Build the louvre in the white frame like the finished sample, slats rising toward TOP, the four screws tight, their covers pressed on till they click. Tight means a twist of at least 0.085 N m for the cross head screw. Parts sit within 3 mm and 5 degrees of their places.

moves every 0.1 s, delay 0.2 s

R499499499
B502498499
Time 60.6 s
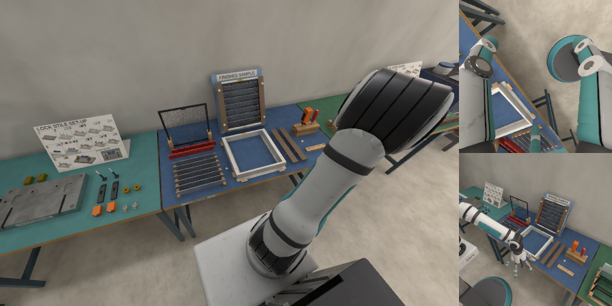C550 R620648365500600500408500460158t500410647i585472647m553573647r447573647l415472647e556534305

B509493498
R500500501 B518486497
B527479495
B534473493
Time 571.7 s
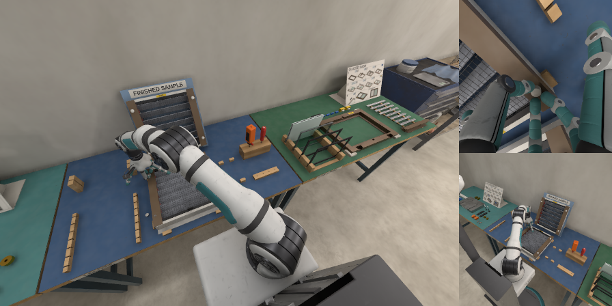C550 R390689380500600500468500595017t500484645i601467638m510514645r490513646l394465635e464580327

Rt500498501i505499496m501502501l493498494
Rl496499497
Rl497499497
Ri504499497l498499498
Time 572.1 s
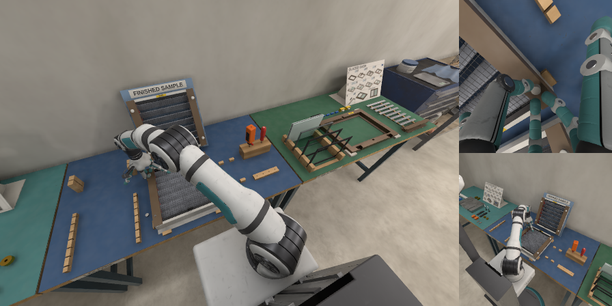C550 R389688380500600500468500595021t500482646i606466635m511515646r489515646l390464632e464579327

Rt500503500i504498496m498497500r502497500
Rt500504500m498496500r503496500
Rt500504500m498496500
Rt500504500i503499497m497496500r503496500
Rt500504500m497496500r503496500
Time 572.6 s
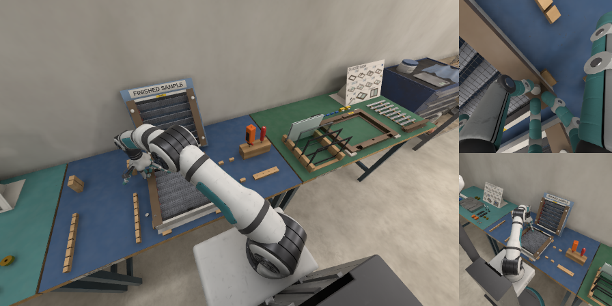C550 R389688380500600500468500595018t500484646i610464632m510514647r490514647l387463629e464579327

Rm498498500r502498500
Rt500506497i501500499m496495497r504495497l501500501
Rt500501500i502500498m499499499r501498499l500500499
Rt500503498m497497498r503496498l501500500
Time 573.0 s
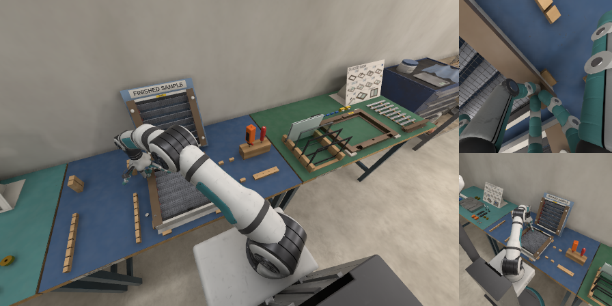C550 R389688380500600500468500595008t500488646i611464631m507510647r493510647l387463629e464579327

Rt500508495i500500499m494493495r506493495l503501502
R502499500t500515490i497501502m491488491r510488490l504501504
R502500500t500511493i495502504m491490493r509490492l505502504
R502501499i495501504m492492493r508492493l505502504
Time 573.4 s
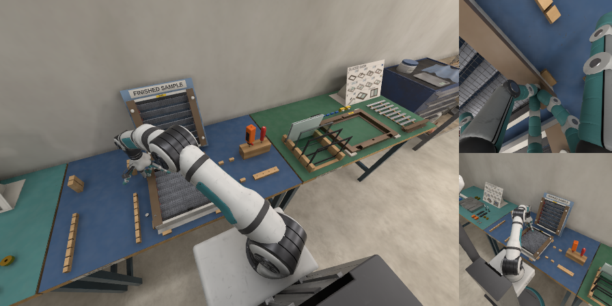C550 R389688380500600500468500595001t500493644i609465633m507507645r494506646l391465633e464579327

R501501499t500508495i497501502m492493494l505502504
R501502499i499500501r508493494l506502504
R502503499t500507495m493494494l504501503
R502504499i498501502m493494495r507494495
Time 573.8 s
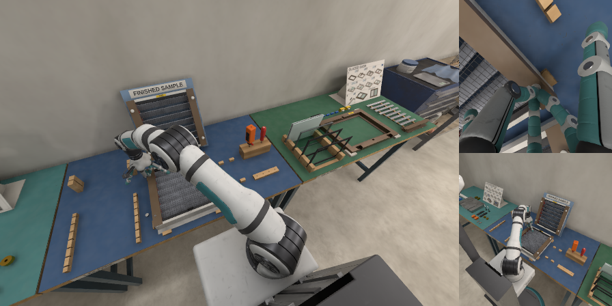C550 R389688380500600500468500595000t500495643i601467639m506505644r494505645l397467638e464579327

R502505498t500507496i498501501l502501501
R502506498i499500501l500500499
R503506498t500508495r508493494l499500499
R503506498t500508495l503501501
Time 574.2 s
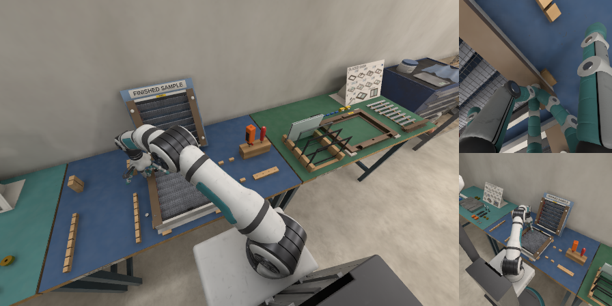C550 R389689380500600500468500595000t500494643i599468641m506505644r494504644l401468641e464579328

Rt500507495r507494495l506502503
Rt500507496m493495495
Rr507495495l506502503
Rl505501502
